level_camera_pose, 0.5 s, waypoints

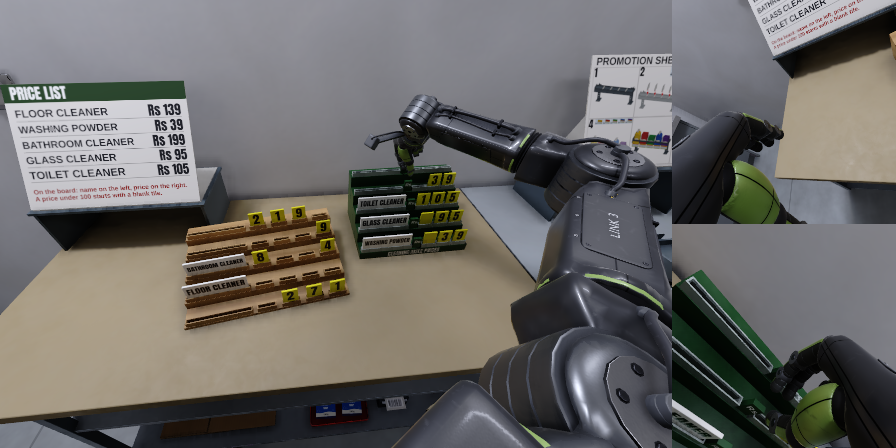R 197 365 670, 31 94 12, -14 -8 99, 17, tips 15 31 124, 24 63 125, 7 63 125, -10 40 62, -21 39 57. L -475 234 101, 0 100 0, 59 0 -81, 96, tips 15 12 123, 21 -106 124, 4 -106 125, -13 -107 122, -28 -104 102. Base. Head -36 40. Camera 570, 0 64 76, 100 0 0
R549591418531594512486492599017t500500500i500500500m500500500r500500500l500500500 L381559275500600500559500419096t500500500i500500500m500500500r500500500l500500500 B500500500 E500500

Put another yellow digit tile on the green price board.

R503593405532594513479493598017t500499500r500500503l500500502
